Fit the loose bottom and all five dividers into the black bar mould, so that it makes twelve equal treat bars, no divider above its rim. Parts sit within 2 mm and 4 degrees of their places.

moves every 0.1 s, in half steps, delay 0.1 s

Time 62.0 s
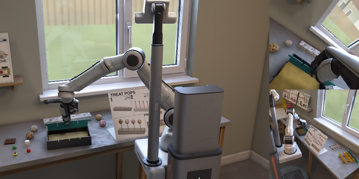C517 R401680646501600509475491596000t520557676i533573677m508574676r486561580l469560572e503569594

R502504502
R502508500
R502508500
R502510498t505512496
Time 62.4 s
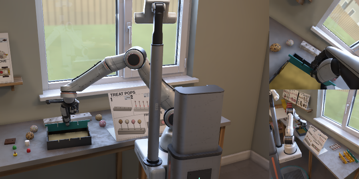C517 R401682646500600509473491596000t520557676i533573677m508574676r486561580l469560572e503569594

R502510500
R502508500
R502508500
R500510498
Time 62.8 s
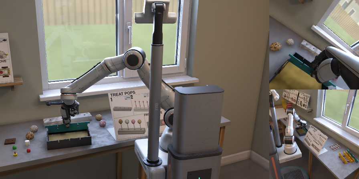C517 R401685646500600509474491596000t520557676i533573677m508573676r486561580l469560572e502570594

R500510498
R502508500
R502508500
R502508498
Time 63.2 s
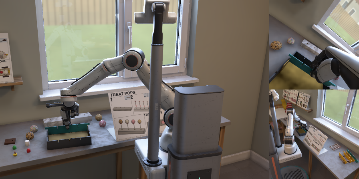C517 R400687646500600509473491596000t520557676i533573677m508574676r486561580l469560572e501571594

R502508498
R502508498
R502506498
hold
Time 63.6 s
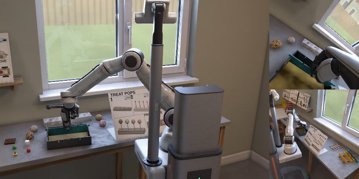C517 R400689646500600509473491596000t520557676i533573677m508573676r486561580l469560572e500571594

hold
R502498500
R502498500498498502500
R502498500496496501500
R502500500
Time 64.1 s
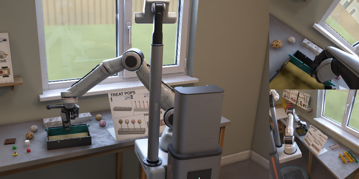C517 R400689646499600507472493596000t520557676i533573677m508574676r486561580l469560572e501571595

R502502498
R502502498
R504504499
R504506499
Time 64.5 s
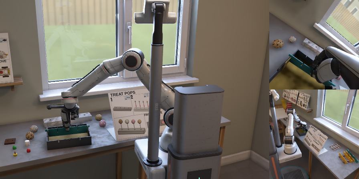C517 R401690646499600507472493596000t520557676i533573677m508573676r486561580l469560572e501571595

R502508498
R502506500m500494497
R502506500
R502508500
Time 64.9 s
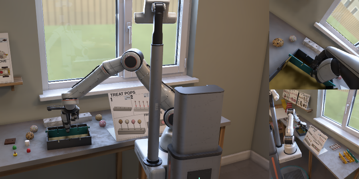C517 R401692646499600507472493596000t521557676i533573677m509574676r486561580l469560572e500572595

R502508498
R502506498
R502504498500500502500
R502504498
